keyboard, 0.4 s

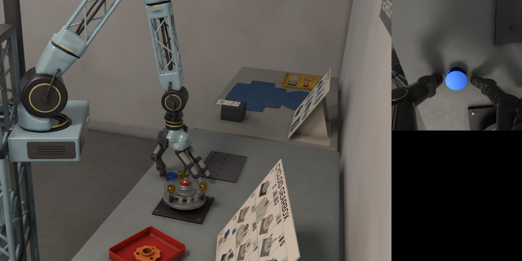R -44 768 1493, 0 100 0, 90 0 -44, 49, tips 0 -38 176, 30 125 157, 0 35 178, -30 124 157. Camera 792, 2 37 93, 100 -5 0

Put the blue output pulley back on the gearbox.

> x10 thumb 0 5 0 middle 0 -5 0
